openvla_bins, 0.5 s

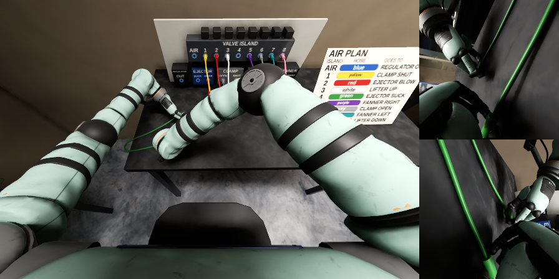R -94 -9 615, 41 29 86, -35 -83 44, 13, tips 14 21 90, 14 57 91, 6 37 62. L -140 -111 667, 39 27 88, -60 -65 46, 3, tips 15 -27 90, 15 -48 91, 5 -38 53. Base. Head 0 52. Camera 520, 0 -52 -85

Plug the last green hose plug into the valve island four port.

128 128 128 128 128 128 16 129 132 128 128 122 128 128 128 128 128 128 128 128 128 128 0 128 128 128 128 128 128 128 128 128 128 128 128 128 128
